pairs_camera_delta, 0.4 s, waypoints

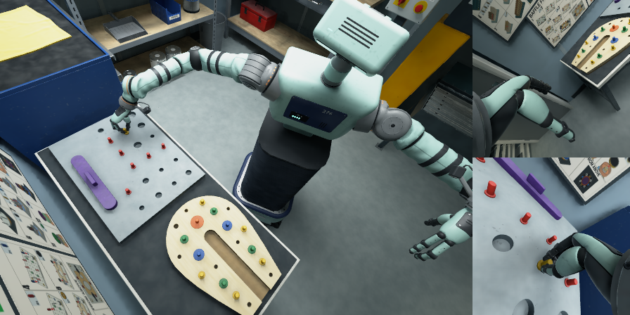R -466 -116 896, -13 53 84, -81 44 -40, 4, tips 12 30 105, 18 47 106, 3 45 105. L 445 190 511, -13 53 84, 71 -55 45, 81, tips 13 10 103, 18 -89 104, 3 -90 105. Base. Camera 794, 13 -53 -84

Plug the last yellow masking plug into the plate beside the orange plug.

R: position x=+3 y=-10 z=-17 rotation rx=+0.0 ry=+0.0 rz=+0.1 grip=-4 thumb thumb_x=+3 thumb_y=+9 thumb_z=-3 index index_x=-1 index_y=-9 index_z=-3 middle middle_x=+0 middle_y=+0 middle_z=+0 | L: position x=+0 y=+0 z=+0 | base forward=+0 left=+0 turn_left=+0.0
